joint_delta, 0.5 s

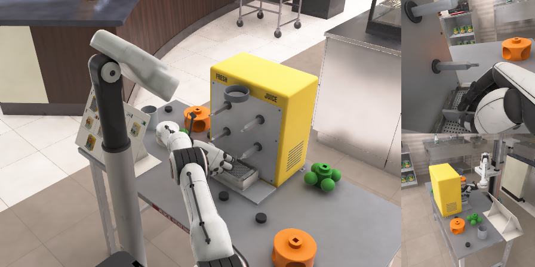R joints -58 71 44 -87 109 145, 643 477 101, 71 -5 -70, -6 -100 1, 1, tips 21 54 177, 34 76 178, 9 77 178, -15 61 79, -31 59 72. Torso joints 505. Base. Camera -381 -370 1135, 59 58 -56, 69 -72 -1

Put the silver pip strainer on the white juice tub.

R500507491491502500499t502514496i498493497m500494497r500500500l501500500 B500500500
